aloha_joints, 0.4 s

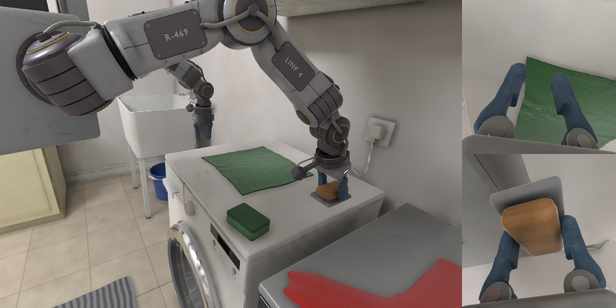R joints 119 23 -18 75 -11 -20 -10, 502 -443 96, 37 -8 -93, 20 98 0, 43. L joints 112 -15 11 63 7 -48 -91, 494 80 86, 0 0 -100, 97 -23 0, 28. Torso joints 534. Base. Camera -42 -631 399, 64 66 -40, 73 -68 5
[1.952, -0.257, 0.187, 1.093, 0.118, -0.845, -1.586, 0.38, 2.074, 0.400, -0.308, 1.308, -0.200, -0.345, -0.168, 0.60, 0.534, 0.000, 0.000, 0.000]

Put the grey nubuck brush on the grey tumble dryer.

[1.952, -0.258, 0.186, 1.092, 0.118, -0.846, -1.586, 0.38, 1.956, 0.662, -0.356, 0.997, -0.332, -0.505, -0.292, 0.47, 0.534, 0.000, 0.000, 0.000]
